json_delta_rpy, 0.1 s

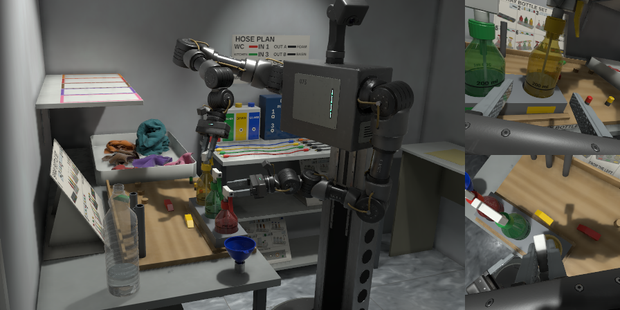R 460 -186 236, 44 24 -87, 49 -87 1, 14. L 383 -138 108, 84 -52 -14, -53 -85 0, 88. Base. Camera 1287 1106 695, -56 -77 -29, -81 58 2

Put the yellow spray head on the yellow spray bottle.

{"right": {"position": {"x": 0.7, "y": 0.4, "z": -1.4}, "grip": 0.00}}
